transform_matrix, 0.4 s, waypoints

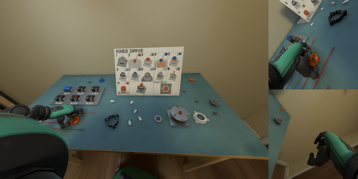R 455 -438 132, 61 -34 -71, 79 23 57, 22, tips 17 21 107, 17 73 108, 6 44 75, -10 40 66, -22 39 59. L 235 446 6, 0 -1 -100, -97 26 0, 35, tips 15 -12 111, 15 -82 113, 6 -43 74, -10 -40 66, -21 -40 60. Base. Head 22 36. Camera 136 33 450, 67 30 -68, 37 -93 -5
right matrix: 0.031 0.788 0.615 0.455 0.915 0.225 -0.335 -0.438 -0.403 0.573 -0.714 0.132; gripper: 0.022; thumb: 0.017 0.021 0.107; index: 0.017 0.073 0.108; middle: 0.006 0.044 0.075; ring: -0.010 0.040 0.066; little: -0.022 0.039 0.059
left matrix: -0.259 -0.966 0.002 0.235 -0.966 0.259 -0.008 0.446 0.008 -0.004 -1.000 0.006; gripper: 0.035; thumb: 0.015 -0.012 0.111; index: 0.015 -0.082 0.113; middle: 0.006 -0.043 0.074; ring: -0.010 -0.040 0.066; little: -0.021 -0.040 0.060
base: 0.000 0.000 0.000
head: 0.384 0.627

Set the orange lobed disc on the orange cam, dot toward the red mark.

right matrix: 0.031 0.788 0.615 0.455 0.915 0.225 -0.335 -0.438 -0.402 0.573 -0.714 0.132; index: 0.016 0.073 0.108; little: -0.021 0.039 0.060
left matrix: -0.259 -0.966 0.002 0.236 -0.966 0.258 -0.008 0.446 0.007 -0.004 -1.000 0.002; middle: 0.006 -0.044 0.073; little: -0.021 -0.040 0.059
